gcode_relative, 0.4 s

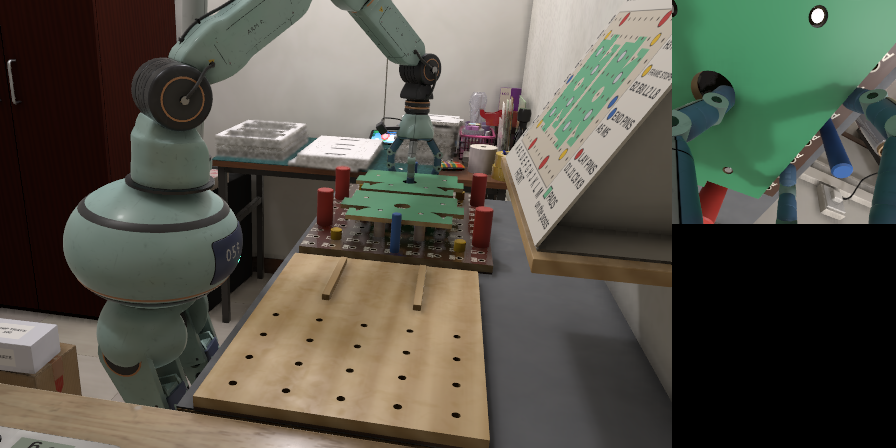R 420 398 953, 0 -4 -100, 0 100 -4, 100, tips 0 -53 149, 49 34 147, -50 34 147. Base. Camera 500 -1054 1311, -17 93 -32, 98 19 3

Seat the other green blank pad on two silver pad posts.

G91 G1 X-1.4 Y-1.0 Z40.4 A0.0 B0.0 C0.0 S116.7
M100 (thumb) 0.0 -12.2 -2.0
M100 (index) 5.1 -0.5 0.3
M100 (middle) -5.0 -0.5 0.2
